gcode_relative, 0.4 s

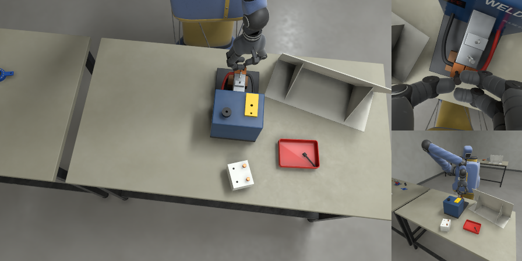R 511 89 155, 1 0 -100, 11 -99 0, 1, tips 0 -14 158, 15 14 161, -15 6 158. Base. Camera 1124 -106 1192, -32 0 -95, 3 100 -1

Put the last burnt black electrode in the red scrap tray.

G91 G1 X-0.8 Y0.1 Z24.6 A0.0 B0.0 C0.0 S0.0
